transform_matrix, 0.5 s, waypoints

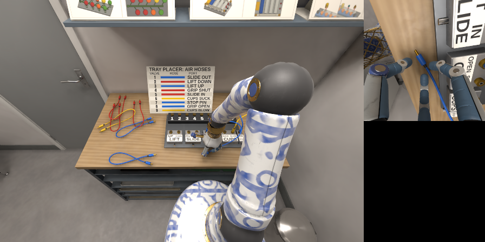R 397 7 43, 0 0 -100, 78 -63 0, 34, tips 0 -36 147, 17 9 147, -17 10 147. Base. Head 0 50. Camera 16 152 734, 64 0 -77, 0 -100 0
matrix: 0.629 0.777 0.005 0.397 0.777 -0.629 -0.002 0.007 0.001 0.005 -1.000 0.043; gripper: 0.034; thumb: 0.000 -0.036 0.147; index: 0.017 0.009 0.147; middle: -0.017 0.010 0.147
base: 0.000 0.000 0.000
head: 0.000 0.873

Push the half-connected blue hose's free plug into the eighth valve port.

matrix: 0.652 0.759 -0.001 0.397 0.758 -0.652 0.002 -0.001 0.001 -0.002 -1.000 0.019; gripper: 0.033; thumb: 0.000 -0.035 0.147; index: 0.016 0.009 0.147; middle: -0.016 0.010 0.147
head: -0.003 0.871
